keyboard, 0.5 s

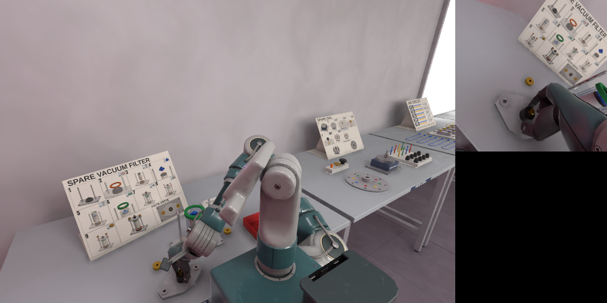R -156 625 536, 0 100 -1, -71 1 70, 20, tips 15 21 125, 15 68 126, 7 43 75, -10 40 66, -21 39 59. Base. Camera 657, -1 37 93, 100 2 0

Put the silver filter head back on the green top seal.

> x20 thumb 1 16 -4 index 2 -12 -4 middle 0 0 -3 ring 1 0 -3 little 1 1 -3
